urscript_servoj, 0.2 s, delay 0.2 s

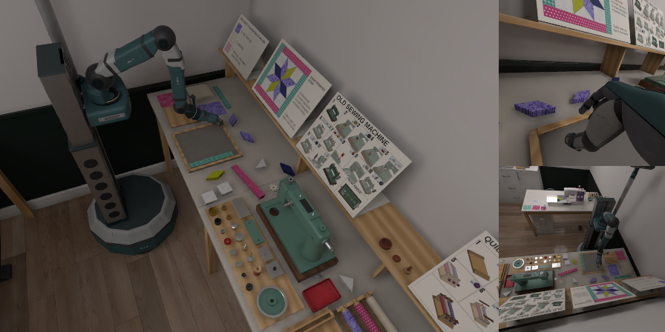R joints 16 53 127 -54 40, 560 -106 76, 47 27 -84, 67 -73 14, 27, tips 15 18 124, 15 76 126, 6 43 74. Torso joints 687. Base. Camera 97 -1354 1247, 32 58 -75, 91 -42 7
servoj([0.2734, 0.9332, 2.2120, -0.9450, 0.7033])
rq_move(184)
set_thumb([0.015, 0.018, 0.124])
set_index([0.015, 0.076, 0.126])
set_middle([0.006, 0.043, 0.074])
set_torso([0.687])
set_base([0.000, 0.000, 0.0000])

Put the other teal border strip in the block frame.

servoj([0.1030, 0.9095, 2.1021, -0.7379, 0.5992])
rq_move(183)
set_index([0.016, 0.076, 0.126])
set_base([0.000, 0.000, -0.0005])
